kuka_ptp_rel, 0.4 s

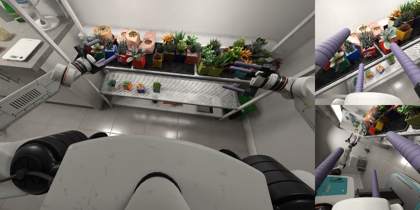R joints 131 105 44 118 -8 -60 133, 505 -297 209, 37 91 -18, 85 -41 -33, 116. L joints 113 107 55 132 31 13 38, 585 371 185, 92 -33 -23, -34 -94 -3, 108. Torso joints 720. Camera 112 8 605, 41 5 -91, 13 -99 0

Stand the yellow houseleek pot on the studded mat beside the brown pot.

R: PTP_REL {A1 -0.03, A2 -0.01, A3 -0.22, A4 -0.06, A5 0.08, A6 0.03, A7 -0.31}
L: PTP_REL {A1 -11.04, A2 -7.19, A3 13.92, A4 -0.18, A5 17.62, A6 9.04, A7 -24.35}
L: GRIP(101.0)
SET_torso({t1 1.0})
